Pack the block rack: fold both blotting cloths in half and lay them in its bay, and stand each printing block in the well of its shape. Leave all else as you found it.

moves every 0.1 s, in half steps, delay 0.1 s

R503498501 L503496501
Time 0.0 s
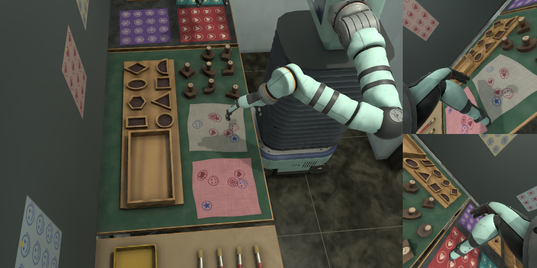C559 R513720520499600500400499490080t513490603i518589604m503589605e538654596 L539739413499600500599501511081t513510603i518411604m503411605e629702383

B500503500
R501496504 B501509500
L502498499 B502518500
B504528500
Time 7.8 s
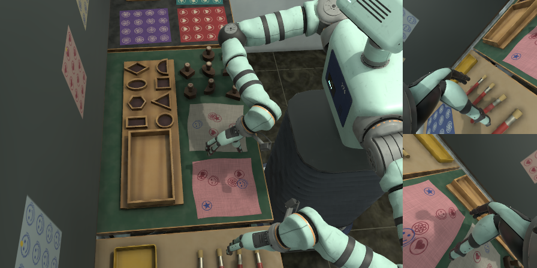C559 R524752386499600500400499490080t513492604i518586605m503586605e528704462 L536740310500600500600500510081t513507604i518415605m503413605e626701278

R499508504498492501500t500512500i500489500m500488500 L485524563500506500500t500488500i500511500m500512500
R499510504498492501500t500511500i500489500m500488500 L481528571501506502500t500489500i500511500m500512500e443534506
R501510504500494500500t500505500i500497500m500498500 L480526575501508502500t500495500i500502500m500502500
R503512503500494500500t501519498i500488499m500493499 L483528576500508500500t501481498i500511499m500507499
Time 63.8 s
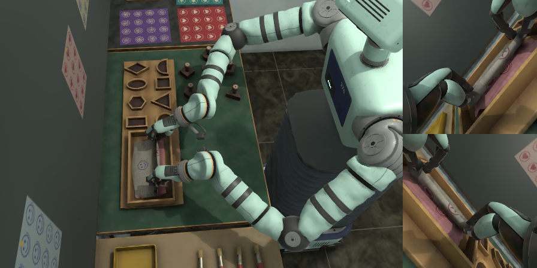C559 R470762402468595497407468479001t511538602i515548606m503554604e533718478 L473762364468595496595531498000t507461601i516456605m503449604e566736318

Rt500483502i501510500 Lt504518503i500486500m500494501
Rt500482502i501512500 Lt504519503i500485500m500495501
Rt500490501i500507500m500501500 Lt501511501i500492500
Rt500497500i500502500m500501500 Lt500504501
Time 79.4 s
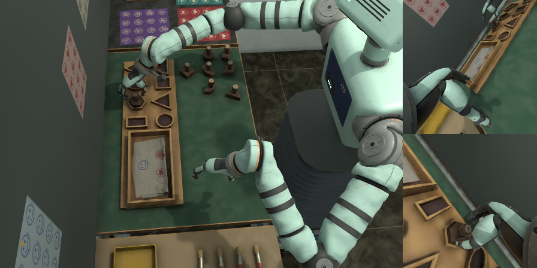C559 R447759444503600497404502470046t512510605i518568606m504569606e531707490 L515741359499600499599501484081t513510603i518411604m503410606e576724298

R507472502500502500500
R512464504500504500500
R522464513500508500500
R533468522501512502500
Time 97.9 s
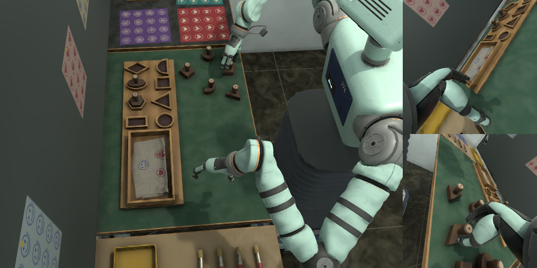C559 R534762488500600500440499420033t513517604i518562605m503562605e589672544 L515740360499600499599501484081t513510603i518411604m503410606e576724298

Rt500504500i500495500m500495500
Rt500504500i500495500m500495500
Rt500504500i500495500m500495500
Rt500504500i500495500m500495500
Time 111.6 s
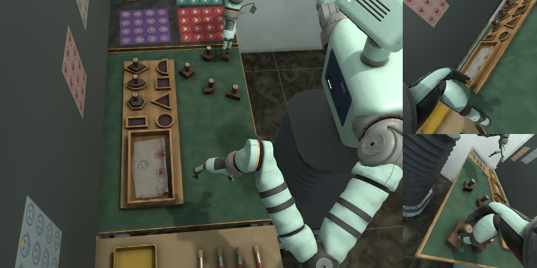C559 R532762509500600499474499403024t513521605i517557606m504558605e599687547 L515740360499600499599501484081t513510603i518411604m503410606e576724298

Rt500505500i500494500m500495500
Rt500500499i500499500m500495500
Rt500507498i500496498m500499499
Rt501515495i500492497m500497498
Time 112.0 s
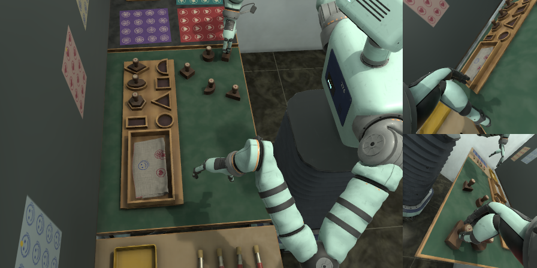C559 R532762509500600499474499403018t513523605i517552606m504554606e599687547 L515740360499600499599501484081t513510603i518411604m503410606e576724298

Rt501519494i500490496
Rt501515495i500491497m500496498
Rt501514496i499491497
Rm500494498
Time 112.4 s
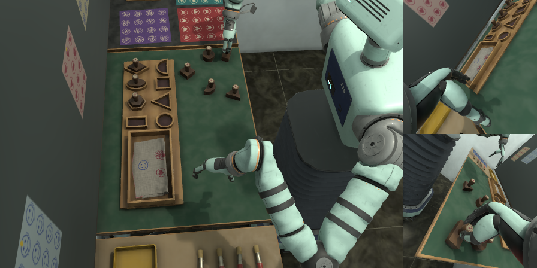C559 R532762509500600499474499403015t513525604i518551605m504555605e599687547 L515740360499600499599501484081t513510603i518411604m503410606e576724298

Rt502514496i499491497
hold
hold
hold
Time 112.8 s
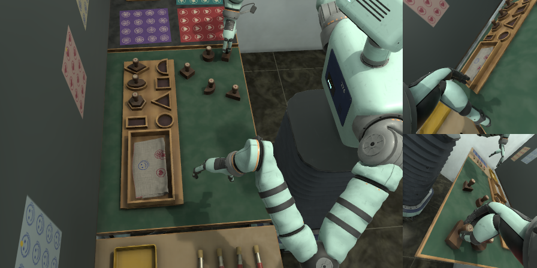C559 R532762509500600499474499403015t513525604i518551605m503554605e599687547 L515740360499600499599501484081t513510603i518411604m503410606e576724298

Re513536502
Re524572502
Rt502515496i499490497e526584497
Rt502516495e522586490
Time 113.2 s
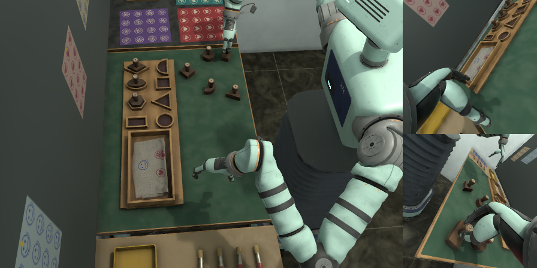C559 R532762509500600499474499403015t513525604i518551605m503554605e602694548 L515740360499600499599501484081t513510603i518411604m503410606e575725298

R501496497t502517494i499489496m501494497e514582486
R501488497e507552489
R501478497502502499500t501514496i499491497m501494498
R501466496t501512497i499493498
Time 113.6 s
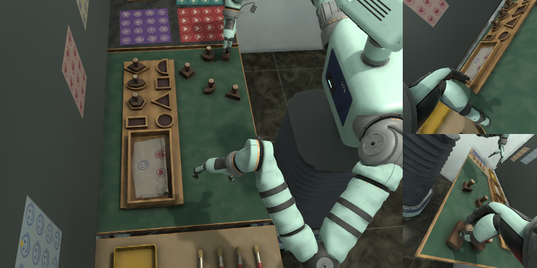C559 R532760509500600499474499403013t514526604i518550605m504555605e606710545 L515740360499600499599501484081t513510603i518411604m503410606e576725298

R500460494500504500500e498486505
R497456491500506500500
R491456488500510500500t500513496
R482454481500514500500t500512496
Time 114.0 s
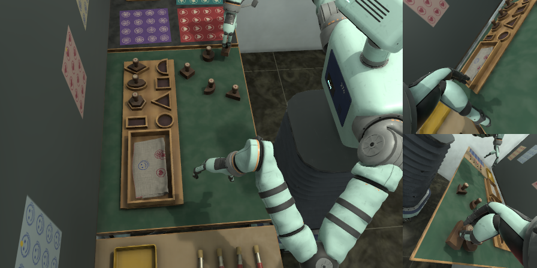C559 R531752508500600500470500405013t514526604i518550605m504555605e605707546 L515740360499600499599501484081t513510603i518411604m503410606e575725298

R475458473500518500500
R467466461499522503500m500494497
R457474452499524503500t500513496m500493497
R450484444500524500500t501515495i499492497
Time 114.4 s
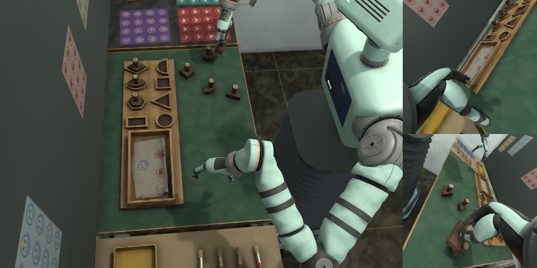C559 R524745501500600499456499410013t514526604i518549605m504555605e601701547 L515740360499600499599501485081t513510603i518411604m503410606e575725298

R445492437500524500500t501516494i499491496m500492497
R443496436499526503500t501517494e433510484
R441496436499526503500
R442496434499524503500t500510496i500495498m500496499
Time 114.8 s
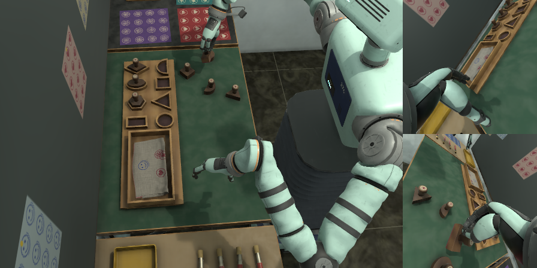C559 R511743487500600500440500420000t514536601i517544603m504549603e587698545 L515740360499600499599501485081t513510603i518411604m503410606e575724298

R443496431499522503500t501508497i500494498
R517496517500494500500t499495504i501502503m500500503e517494507
hold
Rt500497503i500499502m500498502
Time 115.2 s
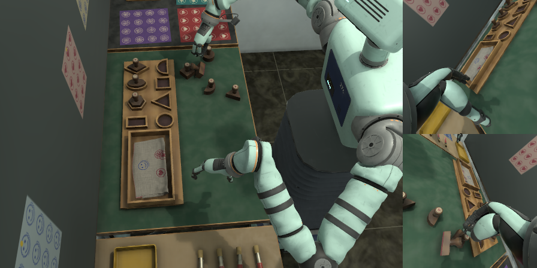C559 R507743484501600500436501423000t513535603i518546605m503547604e579701542 L514741359499600499599501484081t513510603i518411604m503410606e576724298

Rt500503501i500495500m500496500
Rm500495500
R499500498499498498500t500501499i500499499m500501500
R500500500499494496500t500488502i500513502m500514502
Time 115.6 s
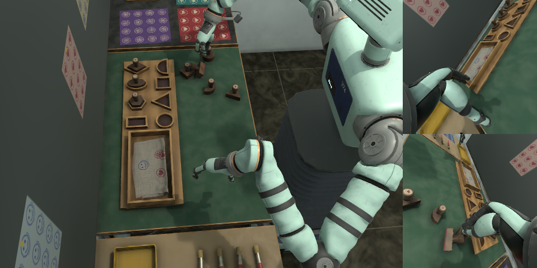C559 R508743484501600500437500423000t512535605i518544606m504543605e581700543 L515741359499600499599501485081t513510603i518411604m503410606e576724298

R499502503498488494500t500469502i502531502m500532502
R496506501497482491500t500461500i500541500m500533501
R492510503495478487500
R492510503495476485500m500516497
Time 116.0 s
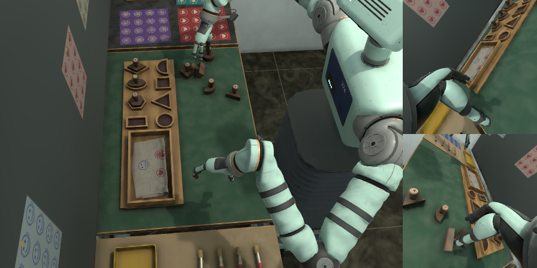C559 R507745485507600498446502416056t512505607i519573608m503574608e579702542 L515740360499600499599501484081t513510603i518411604m503410606e576724298

R492510501493474486500
R492510501493474486500i500503499
R492512503495474485500
R492512503495474487500
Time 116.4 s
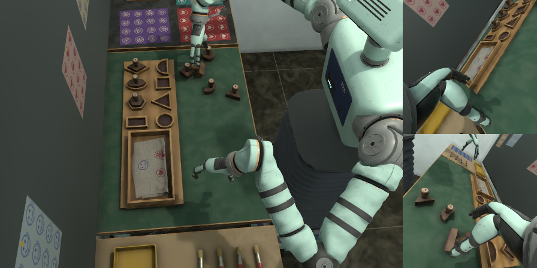C559 R505748485519598495463502407078t512494605i518584606m503585605e571707538 L515740360499600499599501484081t513510603i518411604m503410606e576724298

R492510501495474487500
R492512501495476487500
R494516500496478489500
R496522499497484491500
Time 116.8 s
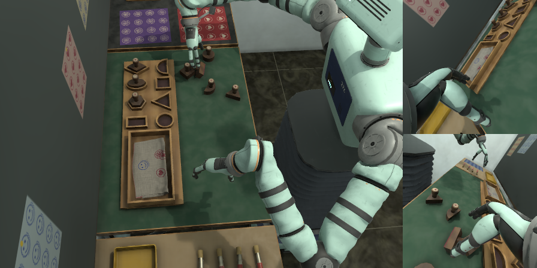C559 R503751486530595495482501402077t512494605i518583606m503585605e562710531 L515740360499600499599501484081t513510603i518411604m503410606e576724298

R500528500498490494500
R504532501
R506532498500498500500
R506530500
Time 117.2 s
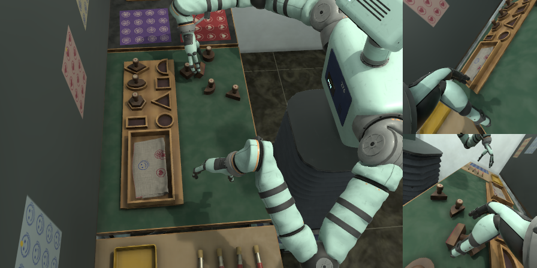C559 R503758486535594496489499401077t512494605i518583606m503585605e558714527 L515740360499600499599501484081t513510603i518411604m503410606e576724298

R506528500
R504524499
R504518499
R506514498
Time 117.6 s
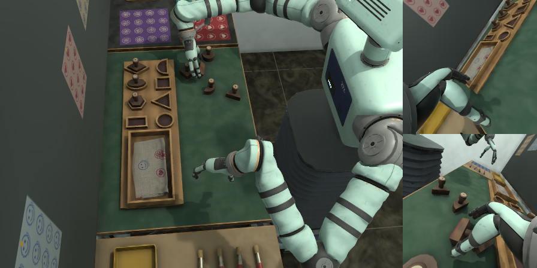C559 R504765486535594496489499401077t512494605i518583606m503585605e558717526 L515740360499600499599501484081t513510603i518411604m503410606e576724298

R506510498
R504506501
R502502499
R502498499
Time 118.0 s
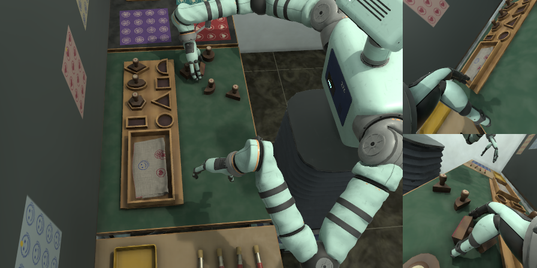C559 R504768486535594496489499401077t512494605i518583606m503585605e559719525 L515740360499600499599501484081t513510603i518411604m503410606e576724298

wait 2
Rt500501500i500504499m500498500
Rt500505500i500500499m500494500
hold
Rt500504500i500497500m500494501
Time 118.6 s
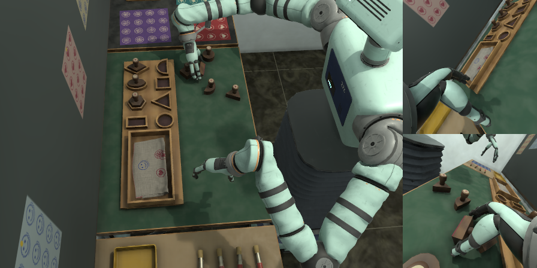C559 R504768486534594496489500401073t512497605i518583606m503582605e559719525 L515740360499600499599501484081t513510603i518411604m503410606e576724298

Rt500504500i500496500m500494501
Rt500504500i500496500m500495500
Rt500504500i500496500m500495500
Rt500504500i500497500m500495500
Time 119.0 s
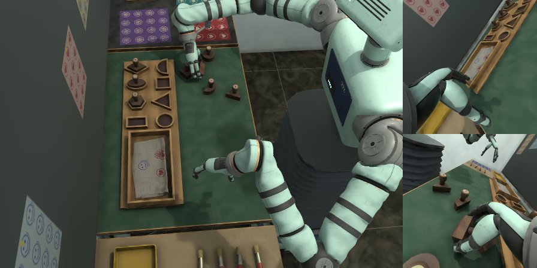C559 R504768486534594496489500401063t512502605i518579606m503575605e559719525 L515740360499600499599501484081t513510603i518411604m503410606e576724298

Rt500504500i500496500m500495500
Rt500504500m500495500
Rt500499500i500496500m500500499
Ri500496500
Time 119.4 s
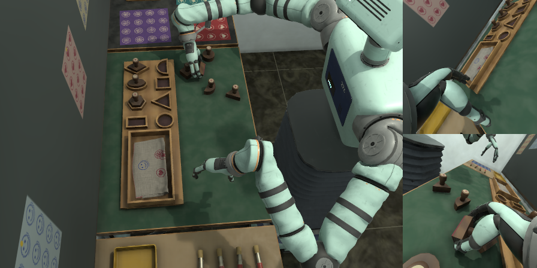C559 R504768486534594496489500401057t513504605i518575606m503572606e559719525 L515740360499600499599501484081t513510603i518411604m503410606e576724298

Ri500496500
Ri500496500
Ri500501500
Rt500508500i500496500m500497500
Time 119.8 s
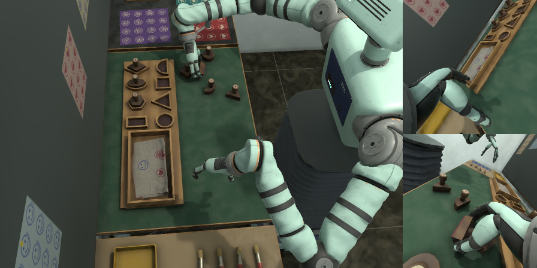C559 R504768486534594496489500401057t513502605i518571606m503572605e559719525 L515740360499600499599501484081t513510603i518411604m503410606e576724298

Rt501516500i500492500m500495500
Rt501520499i500488499m500494500
hold
Rt501519498i500487498m500492499
R504496499
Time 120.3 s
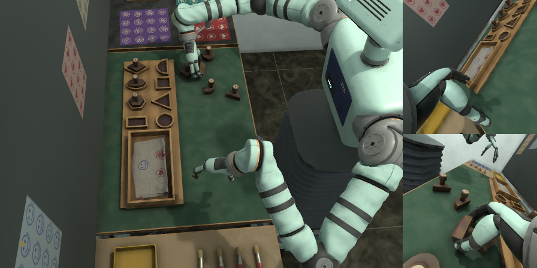C559 R504768486534594496489500401053t513505605i518571606m503571605e559719525 L515740360499600499599501484081t513510603i518411604m503410606e576724298

R506492500
R509488501i499488499m500493499
R511482502
R513474500
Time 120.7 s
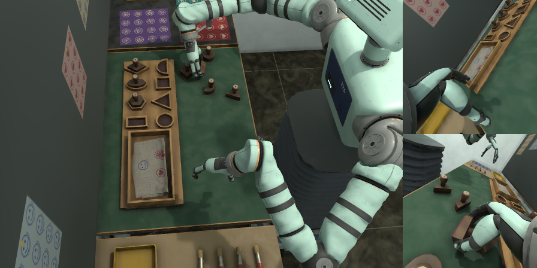C559 R505766486534594496489500401053t513505605i518570605m503570605e560718526 L515740360499600499599501484081t513510603i518411604m503410606e576724298

R512466498
R509460495
R507456491501502502500
R507456483505504507500
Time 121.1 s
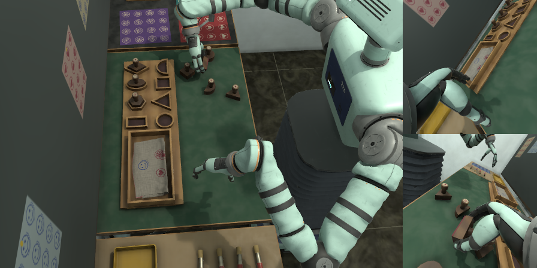C559 R507759486534594496489500401053t513505605i517570605m503570605e561715529 L515740360499600499599501484081t513510603i518411604m503410606e576724298

R504456475506508511500
R502460465506510517500
R501466461509512520500
R502476459510514522500
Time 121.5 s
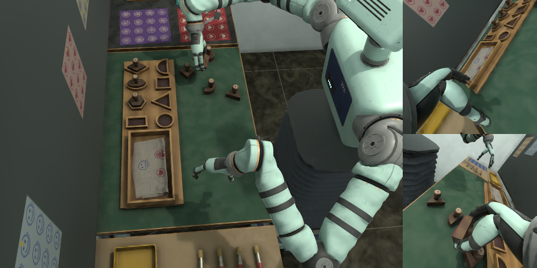C559 R507751480524597500483504402053t513505605i517570605m503570605e564711532 L515740360499600499599501484081t513510603i518411604m503410606e576724298

R503486456510514522500
R503492456510514522500
R504496458511512524500
R504498458511512524500
